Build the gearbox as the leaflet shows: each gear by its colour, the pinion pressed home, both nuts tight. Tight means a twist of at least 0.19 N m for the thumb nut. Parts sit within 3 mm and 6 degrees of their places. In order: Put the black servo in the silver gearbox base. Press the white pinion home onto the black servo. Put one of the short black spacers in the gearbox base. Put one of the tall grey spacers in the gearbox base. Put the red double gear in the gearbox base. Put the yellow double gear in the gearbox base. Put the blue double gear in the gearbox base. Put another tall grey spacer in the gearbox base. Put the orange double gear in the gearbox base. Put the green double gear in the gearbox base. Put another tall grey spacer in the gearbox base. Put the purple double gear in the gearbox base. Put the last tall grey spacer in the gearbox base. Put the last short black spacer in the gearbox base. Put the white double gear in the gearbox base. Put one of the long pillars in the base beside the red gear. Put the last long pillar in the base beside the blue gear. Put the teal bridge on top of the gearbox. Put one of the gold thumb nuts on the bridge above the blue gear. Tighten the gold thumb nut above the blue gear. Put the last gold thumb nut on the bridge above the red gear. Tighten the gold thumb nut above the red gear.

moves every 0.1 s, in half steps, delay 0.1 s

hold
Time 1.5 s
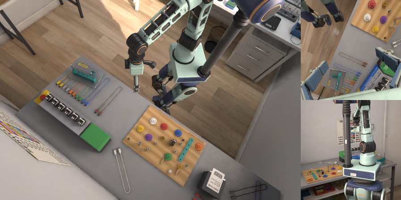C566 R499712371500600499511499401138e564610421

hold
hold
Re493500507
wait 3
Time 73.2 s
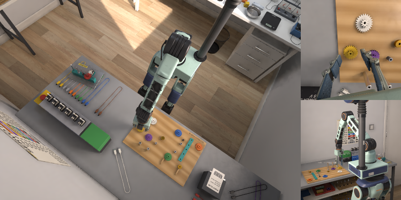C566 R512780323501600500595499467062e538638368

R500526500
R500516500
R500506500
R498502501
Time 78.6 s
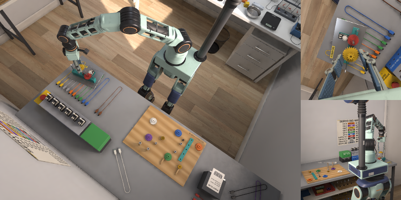C566 R409754415500600499515500401050e490649409

R500514500
R500512500
R500510500
R500510500
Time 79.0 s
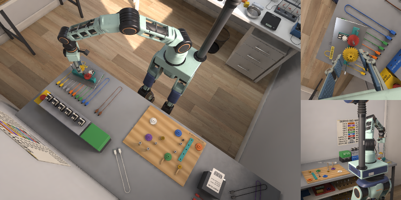C566 R409756415500600499515499401050e489650409

hold
hold
hold
hold
hold
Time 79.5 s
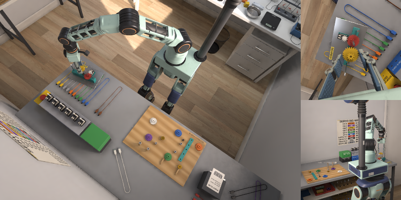C566 R409758415500600499515499401050e489651409

R500512500
R500526500
R500542500
R500552500
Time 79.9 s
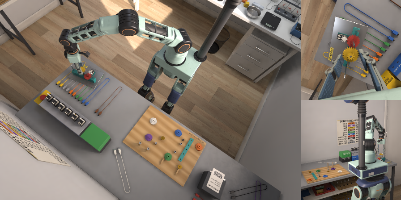C566 R409761415500600499515499401050e488652409

R500550500
R500536500
R500524500
R500518500
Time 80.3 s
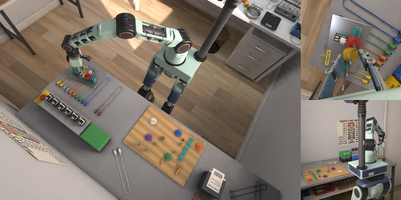C566 R409771415500600499515499401050e485657409

hold
hold
hold
R500502500500500500514
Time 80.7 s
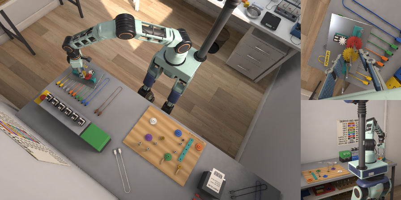C566 R409773415500600499515499401050e485658409

R500502500500500500506
hold
hold
hold
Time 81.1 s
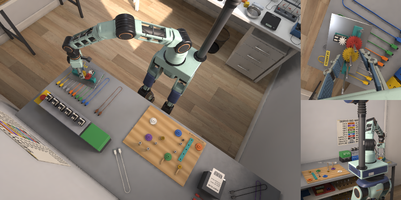C566 R409773415500600499515499401056e485658409

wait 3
R500484500
R500464500
R500434500
R504410499
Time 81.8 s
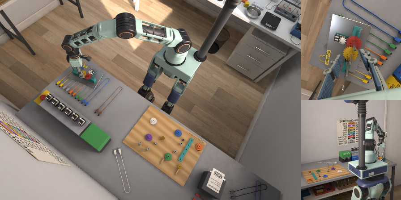C566 R409769415500600499515499401056e486656409

R530416483500502500500
R561440465
R586472448500502497500e564438466
R603496440500504497506e569444462
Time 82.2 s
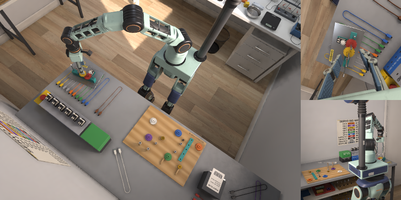C566 R416753411499600499515499401056e495643408

R607510437e570448467
R607510437500504500500
R607510437
R607512437500504497500
